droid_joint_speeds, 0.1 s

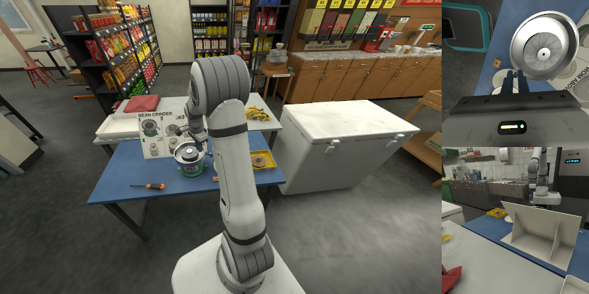R joints 7 23 108 -1 49 73, 553 -66 1008, 0 -1 -100, 98 17 0, 10. Torso joints 521. Camera -3 110 1558, 64 -35 -68, -48 -88 0

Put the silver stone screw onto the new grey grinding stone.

[-0.18, 0.32, -0.50, 0.04, 0.19, 0.16, 0.93, 0.000]
